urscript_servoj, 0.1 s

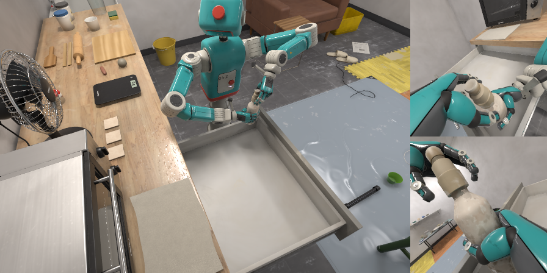R joints 87 45 -119 121 -84 -30 -124, 295 40 930, -26 96 -6, 96 26 6, 17, tips 12 14 79, 15 45 81, 1 36 80, -8 40 80, -18 48 72. L joints 128 53 -106 132 88 -44 75, 301 23 1007, -17 -45 -88, -94 35 0, 48, tips 10 -2 82, 16 -60 83, 4 -60 83, -6 -27 43, -14 -25 39. Torso joints 308. Camera 857 -378 1588, -61 19 -77, 37 93 -6
servoj([1.5206, 0.7912, -2.0824, 2.1114, -1.4602, -0.5193, -2.1558]) # right
rq_move(188) # right
set_thumb([0.012, 0.014, 0.079]) # right
set_index([0.015, 0.045, 0.081]) # right
set_middle([0.001, 0.036, 0.080]) # right
set_ring([-0.008, 0.040, 0.080]) # right
set_little([-0.018, 0.048, 0.072]) # right
servoj([2.2417, 0.9330, -1.8552, 2.3085, 1.5288, -0.7690, 1.3117]) # left
rq_move(63) # left
set_thumb([0.010, -0.002, 0.082]) # left
set_index([0.016, -0.060, 0.083]) # left
set_middle([0.004, -0.060, 0.083]) # left
set_ring([-0.006, -0.027, 0.043]) # left
set_little([-0.014, -0.025, 0.039]) # left
set_torso([0.308])

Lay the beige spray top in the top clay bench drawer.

servoj([1.5215, 0.7912, -2.0824, 2.1117, -1.4591, -0.5183, -2.1564]) # right
rq_move(248) # right
set_thumb([0.016, 0.052, 0.059]) # right
set_index([0.012, 0.021, 0.072]) # right
set_middle([0.003, 0.028, 0.076]) # right
set_ring([-0.008, 0.036, 0.078]) # right
set_little([-0.018, 0.045, 0.072]) # right
servoj([2.1598, 1.0133, -1.8448, 2.3032, 1.5762, -0.6486, 1.2587]) # left
set_index([0.016, -0.061, 0.083]) # left
set_middle([0.004, -0.061, 0.082]) # left
